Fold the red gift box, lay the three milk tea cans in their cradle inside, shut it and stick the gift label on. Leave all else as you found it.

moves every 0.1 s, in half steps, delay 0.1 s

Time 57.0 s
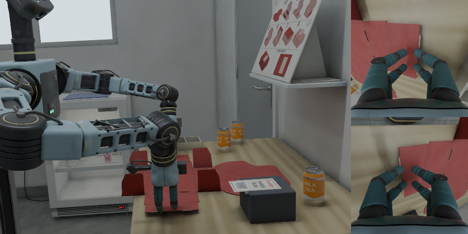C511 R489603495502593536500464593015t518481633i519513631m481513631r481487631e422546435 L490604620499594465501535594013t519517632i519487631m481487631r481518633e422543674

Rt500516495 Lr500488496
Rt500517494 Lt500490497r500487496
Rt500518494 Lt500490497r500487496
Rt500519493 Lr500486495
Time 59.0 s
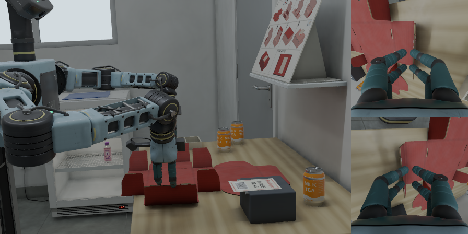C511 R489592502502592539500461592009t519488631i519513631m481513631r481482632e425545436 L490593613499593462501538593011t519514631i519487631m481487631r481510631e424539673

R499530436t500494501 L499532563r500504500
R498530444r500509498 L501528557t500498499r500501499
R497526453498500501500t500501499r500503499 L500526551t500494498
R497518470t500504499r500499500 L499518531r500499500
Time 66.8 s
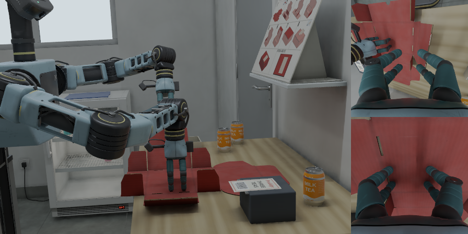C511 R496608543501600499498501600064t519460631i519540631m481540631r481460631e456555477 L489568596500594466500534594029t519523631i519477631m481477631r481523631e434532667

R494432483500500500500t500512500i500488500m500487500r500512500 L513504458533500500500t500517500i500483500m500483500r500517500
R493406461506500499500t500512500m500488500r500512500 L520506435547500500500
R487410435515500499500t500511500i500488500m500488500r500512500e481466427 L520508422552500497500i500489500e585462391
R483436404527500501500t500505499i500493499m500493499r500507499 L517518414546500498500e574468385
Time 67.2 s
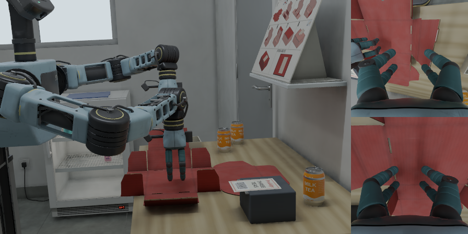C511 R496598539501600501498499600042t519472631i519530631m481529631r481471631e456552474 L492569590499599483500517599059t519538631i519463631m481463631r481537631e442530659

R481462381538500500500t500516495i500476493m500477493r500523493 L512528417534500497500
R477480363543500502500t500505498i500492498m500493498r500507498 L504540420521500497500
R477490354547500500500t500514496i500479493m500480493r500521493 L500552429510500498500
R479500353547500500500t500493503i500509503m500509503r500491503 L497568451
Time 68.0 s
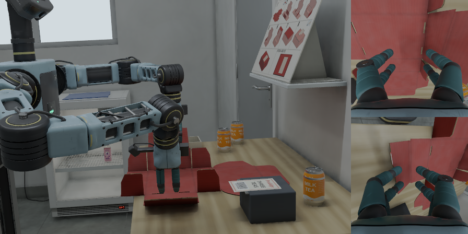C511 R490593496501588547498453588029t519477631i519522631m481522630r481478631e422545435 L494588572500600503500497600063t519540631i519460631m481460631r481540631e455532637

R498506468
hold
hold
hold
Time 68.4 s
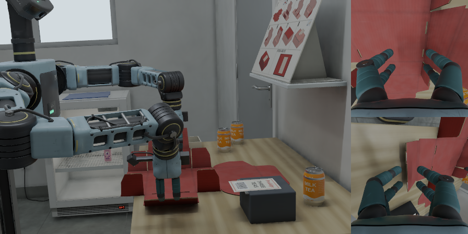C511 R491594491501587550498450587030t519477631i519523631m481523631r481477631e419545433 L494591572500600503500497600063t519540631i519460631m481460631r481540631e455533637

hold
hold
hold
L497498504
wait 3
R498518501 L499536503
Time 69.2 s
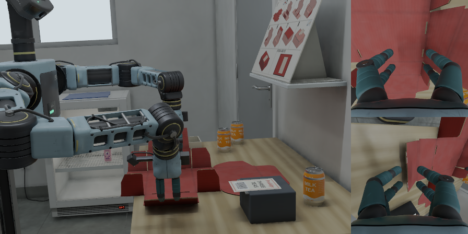C511 R490594491501587550498450587030t519477631i519523631m481523631r481477631e419545433 L494591572500600503500497600063t519540631i519460631m481460631r481540631e455533637

R500536500 L499572503
R502548504 L499592503
R502544508 L499586503
R500532518 L496566502
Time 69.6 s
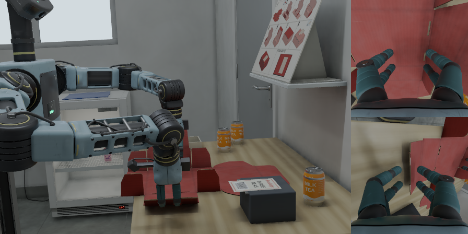C511 R491600491501587550498450587030t519477631i519523631m481523631r481477631e420547434 L494602572500600503500497600063t519540631i519460631m481460631r481540631e455539636

R499520525500500500500 L494544501
R498512532 L496524502
R498510538
R499506549503500501500e519510511
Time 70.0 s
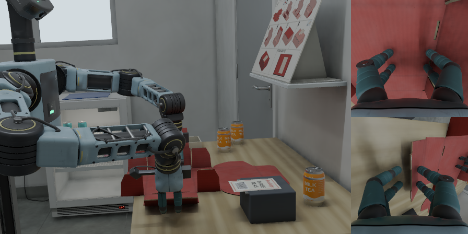C511 R491604495501587550498450587030t519477631i519523631m481523631r481477631e421548435 L494608572500600503500497600063t519540631i519461631m481460631r481540631e454541636

R502496555504500500500
R500476555 Li500499501
R498456552
R499436554497500499500 Lm500499501
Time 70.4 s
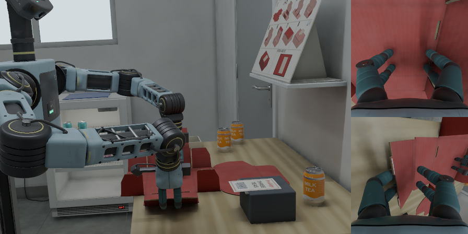C511 R491602504501586551498449586030t519477631i519523631m481523631r481477631e425550437 L494608572500600502500498600063t519540631i519460631m481460631r481540631e454541636

R500424560
R500420571r500501500
R501422581
R502436592504500500500t500502499r500502500 Li500498501
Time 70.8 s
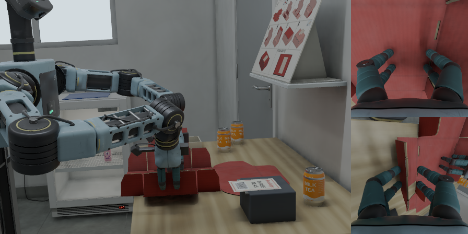C511 R491590514501587550498450587031t519476631i519523631m481523631r481476631e431549440 L494608572500600502500498600063t519540631i519461631m481461631r481540631e454541636

R504452598507500501500
R503472600511500499500 Lm500498500
R502488597513500500500t500502500e542514542
R501508590513500500500m500499500
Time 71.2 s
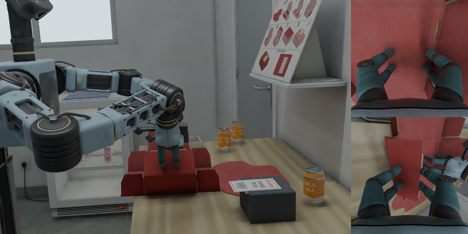C511 R491582529501585553498447585031t519477630i519524631m481525631r481477631e439551448 L494608572500600502499498600063t519540631i519460631m481460631r481540631e454541636

R500522580513500500500t500502500i500493498m500493498r500505499
R501526557t500505499i500485496m500485496r500511497
Rt500507498i500480494m500481494r500515495
R501502484497502499500t500506498i500484495m500485495r500512496
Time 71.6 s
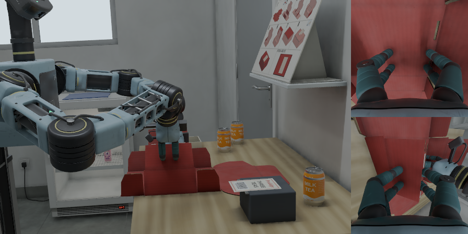C511 R491584542501582557498443582024t519481630i519521630m481521630r481481630e443554452 L494608572500600501499499600064t519540631i519460631m481459631r481540631e454541636

R499482441487500500500t500502500i500494499m500495499r500506499
R497476404478500500500t500499501i500502502m500502502r500500501
R496478389473500499500t500497501i500504502m500504502r500497501 Lm500500501
R498468397471500500500t500493502i500510503m500509503r500489503
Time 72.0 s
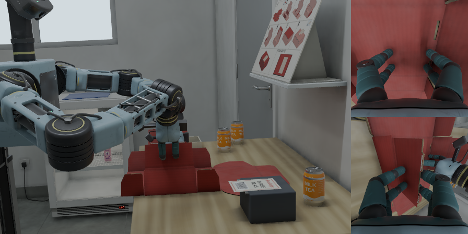C511 R491582532501586551498449586014t519484629i519514629m481514629r481487629e440550447 L494608572500600501500499600064t519540631i519460631m481459631r481540631e454541636

R498450417471500500500i500509502m500508502
R498426444474500501500 Li500498500
R495414462480500500500
R497432479487500502500r500499500
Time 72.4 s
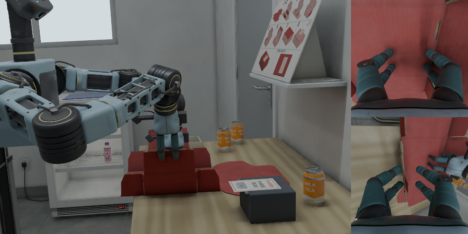C511 R491573519502593538498462593029t519477631i519522631m481522631r481477631e439544445 L494608572500600501500499600063t519540631i519460631m481460631r481540631e454541636

hold
Lm500500499
Li500498500
R498498501
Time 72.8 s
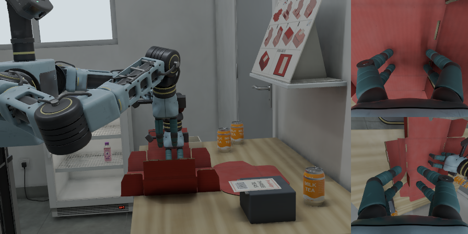C511 R491567517501594534499466594030t519477631i519523631m481523631r481477631e440542446 L494608572501600501500499600063t519540631i519460631m481460631r481540631e454541636

hold
R491500509495490494500t500488500i500512500m500512500r500489500 Lm500501501
R478502524485472483500t500476500i500524500m500524500r500477500e511492508
R464506541473452471500t500478500i500523500m500523500r500477500e522488518
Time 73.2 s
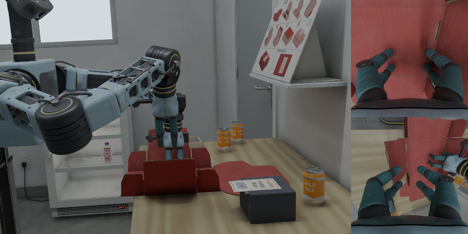C511 R490567517502594533495467594042t519470631i519528631m481528631r481472631e441542446 L494608572500600502500498600063t519540631i519460631m481460631r481540631e454541636

R457508554465436464500 Li500497501
R450518563460428462500
R443528571458424462500
R436544579459422464500
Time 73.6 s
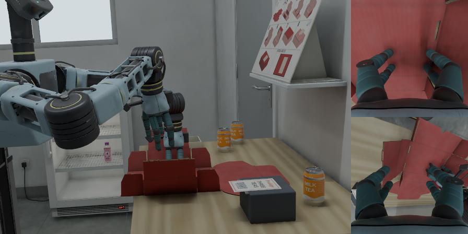C511 R484568525511598519462487592078t519453631i519547631m481547631r481453631e445540450 L494608572500600502500498600063t519540631i519460631m481460631r481540631e454541636

R434558580460422463500
R433572574460420463500
R433578560462420463500
R431582546463420464500
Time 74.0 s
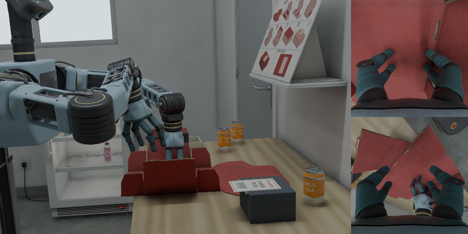C511 R473579539530595502424523560079t519453631i519548631m481548631r481452631e454543464 L494608572500600501500499600064t519540631i519460631m481459631r481540631e454541636

R430582533462422463500
R433576523464428466500
R442566514468438469500 Lm500502500
R457548507476456478500
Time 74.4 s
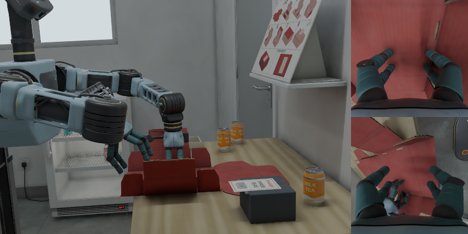C511 R462593544549587500414549516079t519453631i519548631m481548631r481452631e458546472 L494608572500600501500499600064t519540631i519460631m481459631r481540631e454541636

R475526503487474486500
R487510502
hold
hold
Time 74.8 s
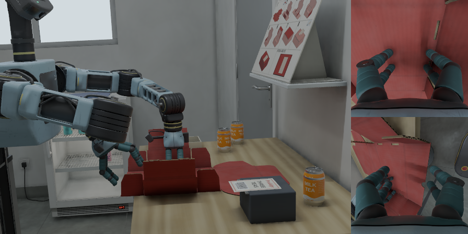C511 R457597545557582501418557498079t519453631i519548631m481548631r481452631e458546475 L494608572500600501500499600064t519540631i519460631m481459631r481540631e454541636

hold
R499530494500498500500 Lm500503500
R498558490501498497500
R500570491
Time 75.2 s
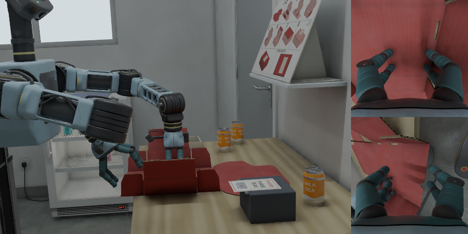C511 R457601544557582502418557498079t519453631i519548631m481548631r481452631e458548475 L494608572500600501500499600064t519540631i519460631m481460631r481540631e454541636

R504562494499498498500
R519540498e497502495
R533518500
R538500500
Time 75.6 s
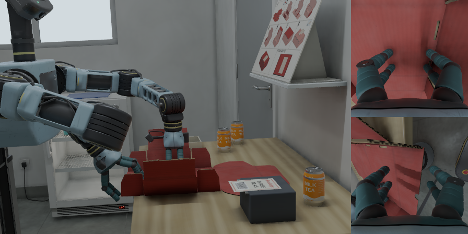C511 R459609544558582502418558497079t519453631i519548631m481548631r481452631e457550474 L494608572500600501500499600064t519540631i519460631m481460631r481540631e454541636

R530488499
R520472500501500502500
R511458499502500504500
R511450499502500508500
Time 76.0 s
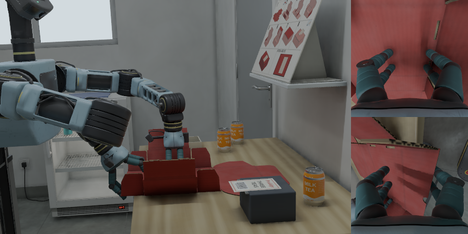C511 R464606544557582502418557497081t519453631i519549631m481549631r481452631e457546472 L494608572500600501500499600064t519540631i519460631m481460631r481540631e454541636

R516448501500500513500
R525452501500500522500i500498500
R534456502499500529500i500497500
R543468502500500538500i500496500m500497500
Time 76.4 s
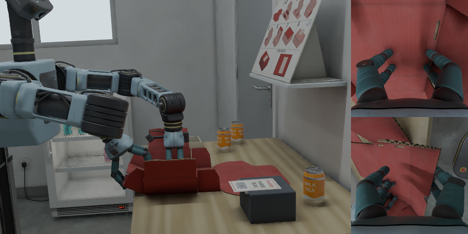C511 R467599544547588502412547496082t519453631i519551631m481551631r481452631e457541469 L494608572500600501500499600064t519540631i519459631m481461631r481540631e454541636

R547478502501500544500i500495500m500496501 Li500499500
R547490502501500548500
R546500503502500550500i500494501m500495501 Li500499500m500500501
R541510503500500551500 Li500499501
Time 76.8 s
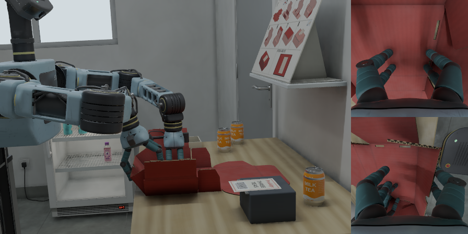C511 R474596544523597501403523496082t519452631i519550631m481550631r481452631e456539467 L494608572501600502499498600064t519540631i519460631m481461631r481540631e454541636

R537516503502502550500m500494501
R532522502501502548500i500494501
R525526501501502544500i500493501 Lm500499500
R516530501501500544500i500494500m500494500
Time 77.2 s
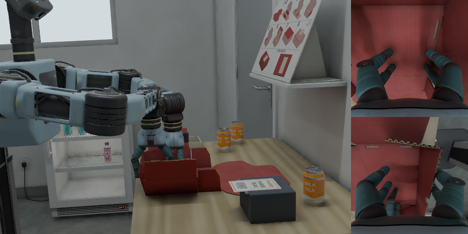C511 R479599544497600501400497497080t519452631i519548631m481549631r481452631e457541470 L494608572501600501499499600064t519540631i519459631m481461631r481540631e454541636

R511536499500500542500
R508536498499500531500
R505532497m500497500 Lm500499500
R504524498i500497501m500497500 Li500501500
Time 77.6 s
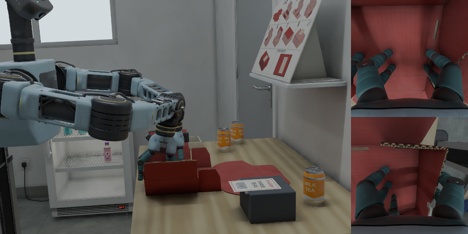C511 R480604544475597500403475497078t519452631i519547631m481547631r481452631e459546476 L495608572500600501499499600064t519540631i519459631m481461631r481540631e454541636

Lm500498500
R502514499t500499500i500497501
Ri500497501
R502512499
